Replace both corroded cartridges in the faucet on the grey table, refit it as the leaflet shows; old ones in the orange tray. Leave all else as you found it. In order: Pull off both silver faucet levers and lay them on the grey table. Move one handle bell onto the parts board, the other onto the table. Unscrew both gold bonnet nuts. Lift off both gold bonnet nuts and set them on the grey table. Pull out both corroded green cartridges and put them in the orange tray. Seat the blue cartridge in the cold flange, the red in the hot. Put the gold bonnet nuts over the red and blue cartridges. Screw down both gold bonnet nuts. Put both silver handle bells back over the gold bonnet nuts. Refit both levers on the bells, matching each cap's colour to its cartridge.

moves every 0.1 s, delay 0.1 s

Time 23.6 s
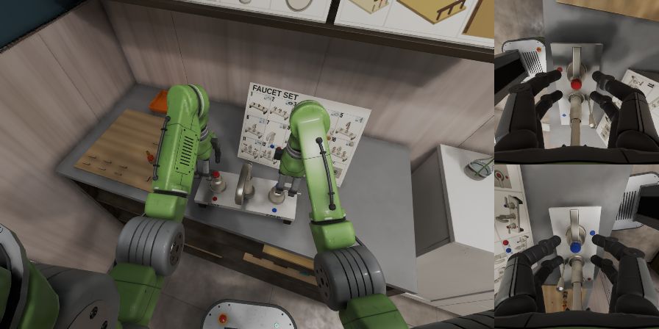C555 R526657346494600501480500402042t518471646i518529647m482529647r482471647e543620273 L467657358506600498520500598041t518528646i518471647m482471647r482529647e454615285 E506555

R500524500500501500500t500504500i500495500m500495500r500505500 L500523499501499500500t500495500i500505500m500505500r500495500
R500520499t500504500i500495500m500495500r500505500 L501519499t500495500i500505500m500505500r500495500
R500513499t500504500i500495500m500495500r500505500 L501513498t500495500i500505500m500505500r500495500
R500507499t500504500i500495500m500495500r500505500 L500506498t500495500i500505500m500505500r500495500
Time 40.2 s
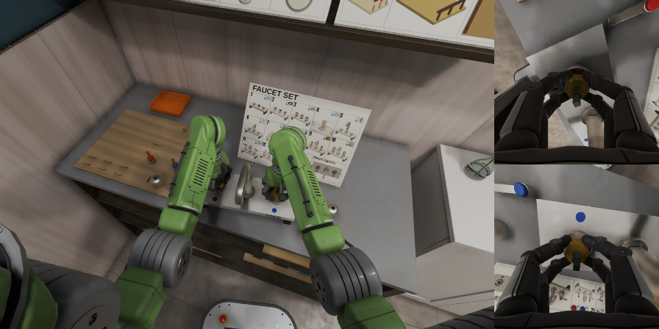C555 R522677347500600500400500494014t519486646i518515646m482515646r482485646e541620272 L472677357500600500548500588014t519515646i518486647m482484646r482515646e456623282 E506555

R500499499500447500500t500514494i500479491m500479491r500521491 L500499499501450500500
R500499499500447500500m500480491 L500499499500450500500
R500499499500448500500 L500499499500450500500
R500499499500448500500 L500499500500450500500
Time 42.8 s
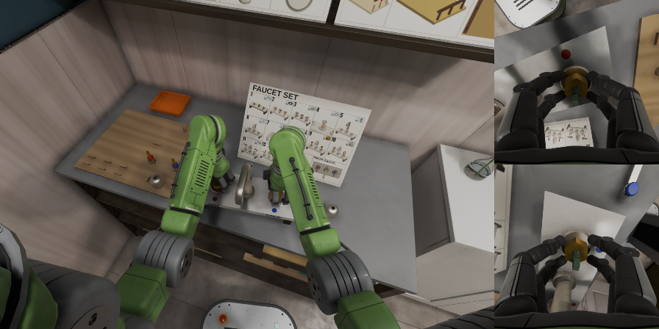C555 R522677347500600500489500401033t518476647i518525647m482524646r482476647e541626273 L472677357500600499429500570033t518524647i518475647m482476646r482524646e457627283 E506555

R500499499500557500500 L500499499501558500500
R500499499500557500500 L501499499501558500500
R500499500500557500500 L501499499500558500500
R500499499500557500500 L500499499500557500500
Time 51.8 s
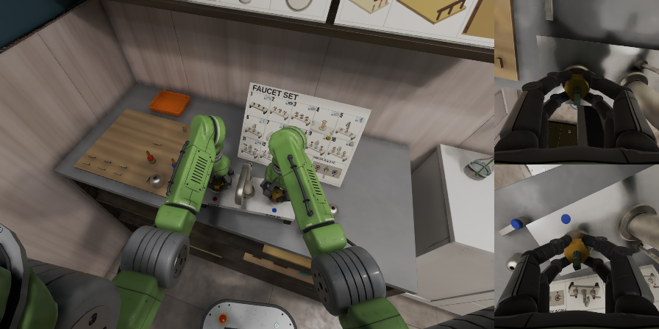C555 R522677347500600500410500544014t519486646i518516646m482515646r482485646e541617272 L472677357500600500600500498014t519516647i518485647m482485646r482516646e456617281 E506555

R500499499500442500500 L500499499500449500500t500488495i500517493m500516494r500486495
R500499499500442500500 L500499499500449500500m500517493r500485494
R500499498500442500500 L500499499500450500500
R500499498500442500500 L500499499500450500500
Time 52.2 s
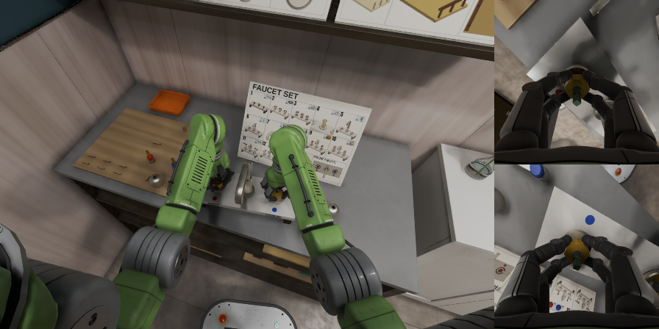C555 R522676347500600500408500461014t519486646i518516646m482515646r482485646e541620272 L472676357500600500574500567014t519515647i518486647m482485646r482516646e456619281 E506555

R500499498500442500500 L500499499500449500500i500518492
R500499498500442500500 L500499499500449500500
R500499498500442500500 L500499499500450500500
R500499498500442500500 L500499499500450500500
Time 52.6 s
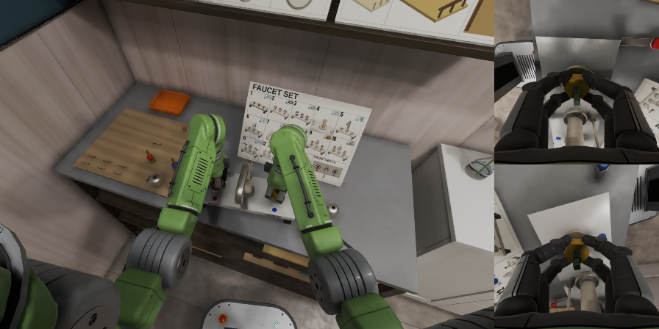C555 R522676347500600500470500405014t519486646i518516646m482515646r482485646e541623273 L472676357500600500509500600014t519515646i518486647m482485646r482516646e456622281 E506555

R500499498500442500500 L500499499500449500500
R500499498500446500500 L500499499500452500500
R500499498500466500500 L500499499500470500500
R500499498500487500500
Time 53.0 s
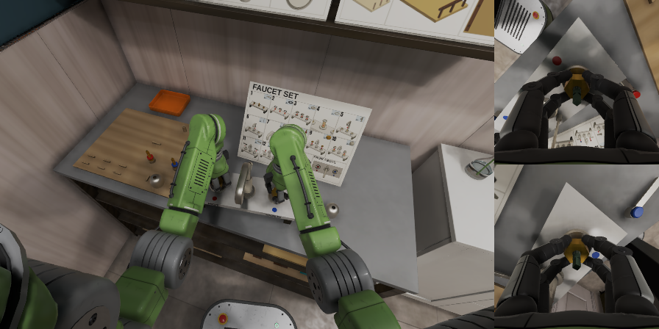C555 R522675347500600500556500417014t519486646i518515646m482515646r482484646e540627273 L472675357500600500435500576014t519515646i518486647m482485646r482516646e456626282 E506555

Lt500490496i500515494m500514495r500488495
Lt500492497i500512496m500511496r500491497
Rt499508497i500488495m500489496r500513495 Lt500494498i500509497m500509497r500493497
Rt500503499i500496499m500496499r500504499 Lt500498499i500503499m500503499r500497499
R500499498500502500500t500499500i500501500m500501500r500499500 Lt500501500i500500499m500499500r500501500
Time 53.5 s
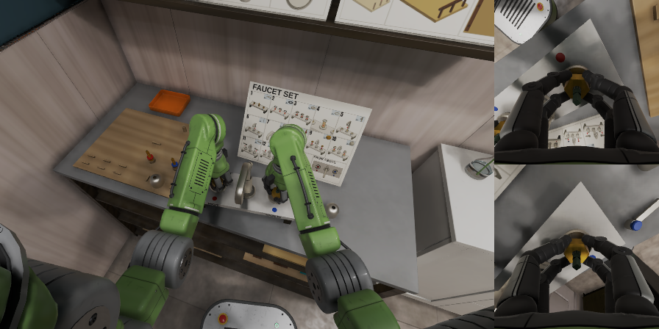C555 R522675347500600500561500420014t519485646i518516646m482515646r482484646e540627273 L472675357500600500433500574014t519516647i518485647m482485646r482516646e456626282 E506555

R500499498500501500500t500499500i500501500m500501500r500499500 Lt500501500i500499500
Rt500499500i500502500m500502500r500499500 Lt500502500i500499500m500499500r500501500
Rt500498500i500502500m500502500r500498500 Lt500502500i500498500m500498500r500502500
R500500499500502500500t500495500i500506500m500505500r500495500 L500499499500502500500t500505500i500493500m500494500r500506500
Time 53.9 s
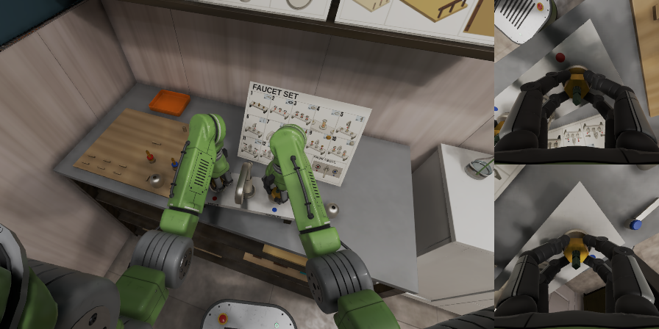C555 R522675347500600500560500420020t519482647i518518647m482517647r482481647e540627273 L472675357500600500433500574019t519518647i518483647m482482647r482518646e457626282 E506555

R500500499500510500500t499492500i500506500m500507500r500493500 L500499499500510500500t499506500i500492500m500492500r500508500e500496501
R500499499501521500500t499494500i500505500r500495500e500500500 L500499499500520500500m500494500r500505500
R500499499501537500500 L500500499500536500500m500497500
R500500499500550500500 L500500499500550500500i500499500
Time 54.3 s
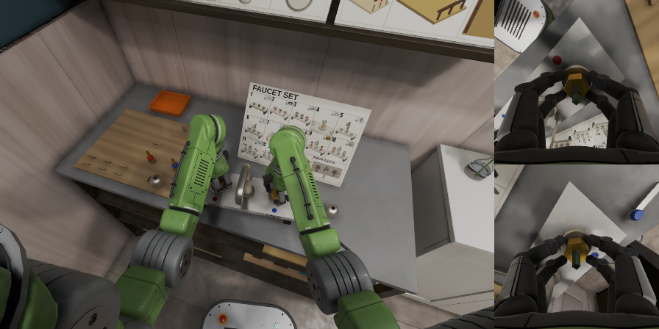C555 R522676347500600500532500405033t518475647i518524647m482524647r482475647e541627273 L472676357500600499459501591033t518524647i518475647m482475647r482525646e457625282 E506555

R500499499500556500500 L500498500501556500500
R500499499500557500500e500496500 L500499499501557500500e500489499
R501499499500557500500 L500499498500557500500
R500499500500557500500 L500499499500557500500
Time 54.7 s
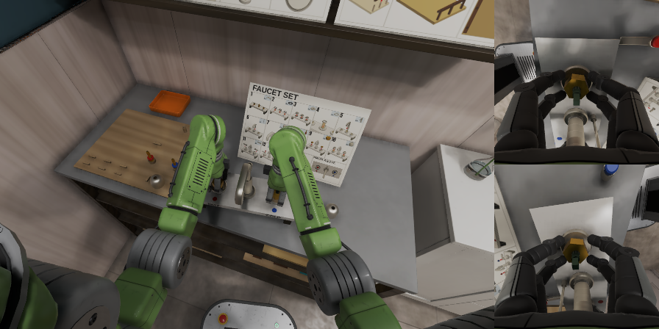C555 R522677347500600500461500408033t518475647i518524647m482524647r482475647e541626273 L472677357500600500530500595033t518524647i518475647m482475647r482525646e456623282 E506555

R500500499500558500500 L500500499500558500500
R500499499500558500500 L500499499500557500500
R500499499500557500500 L501499499500557500500
R500499499500557500500 L501499499500557500500
